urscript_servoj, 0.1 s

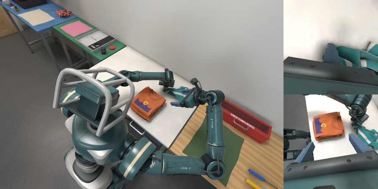R joints 89 56 -50 101 -59 92 -34, 426 -181 1070, 9 67 -74, 100 -4 8, 100. L joints 89 -8 -91 36 -110 79 74, 655 -4 821, 35 12 -93, 45 -89 6, 0. Torso joints 250. Base. Camera -98 -273 1690, 51 33 -80, 64 -77 9
servoj([1.5593, 0.9812, -0.8770, 1.7591, -1.0273, 1.5985, -0.5940]) # right
rq_move(23) # right
servoj([1.5555, -0.1380, -1.5832, 0.6361, -1.9114, 1.3856, 1.2860]) # left
rq_move(255) # left
set_torso([0.250])
set_base([0.000, 0.000, 0.0000])

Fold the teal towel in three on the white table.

servoj([1.5745, -0.1081, -1.5770, 0.6866, -1.9088, 1.3994, 1.3032]) # left
rq_move(245) # left
